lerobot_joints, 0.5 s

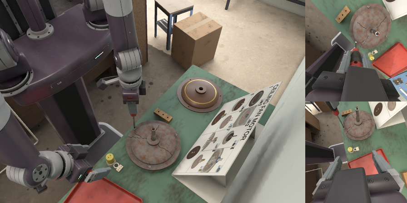R joints 22 14 59 88 51 45 -154, 369 -183 206, 4 58 -82, 100 -7 0, 94. L joints -29 18 35 111 0 15 68, 326 40 208, 0 0 -100, 62 -78 0, 33. Torso joints 864. Base. Camera 676 -288 865, -38 47 -80, 78 63 0
{"right_j1.pos": 22.2, "right_j2.pos": 13.9, "right_j3.pos": 59.3, "right_j4.pos": 87.5, "right_j5.pos": 51.4, "right_j6.pos": 44.5, "right_j7.pos": -153.7, "right_grip.pos": 100, "left_j1.pos": -29.3, "left_j2.pos": 18.2, "left_j3.pos": 35.5, "left_j4.pos": 110.9, "left_j5.pos": -0.1, "left_j6.pos": 15.2, "left_j7.pos": 67.8, "left_grip.pos": 35, "t1.pos": 863.6, "forward.pos": 0.0, "left.pos": 0.0, "turn_left.pos": 0.0}

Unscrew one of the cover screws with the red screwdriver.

{"right_j1.pos": 22.2, "right_j2.pos": 13.9, "right_j3.pos": 59.3, "right_j4.pos": 87.5, "right_j5.pos": 51.4, "right_j6.pos": 44.5, "right_j7.pos": -153.7, "right_grip.pos": 100, "left_j1.pos": -29.9, "left_j2.pos": 18.6, "left_j3.pos": 35.3, "left_j4.pos": 110.1, "left_j5.pos": 0.2, "left_j6.pos": 15.9, "left_j7.pos": 22.9, "left_grip.pos": 25, "t1.pos": 863.6, "forward.pos": -0.1, "left.pos": 0.1, "turn_left.pos": 0.0}
